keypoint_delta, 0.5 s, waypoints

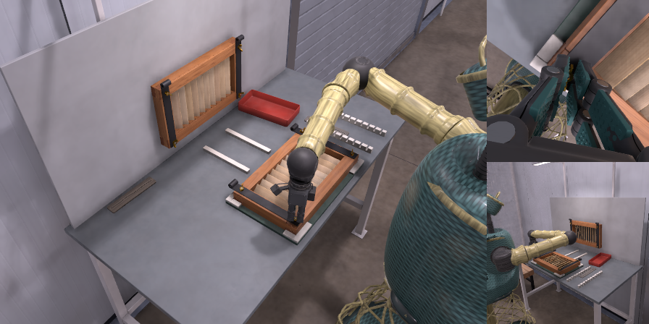R 165 1051 859, 1 100 1, 23 -1 97, 10. Base. Camera 1127, 0 69 72, 100 0 0

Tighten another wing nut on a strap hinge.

R500501501483501508517501487
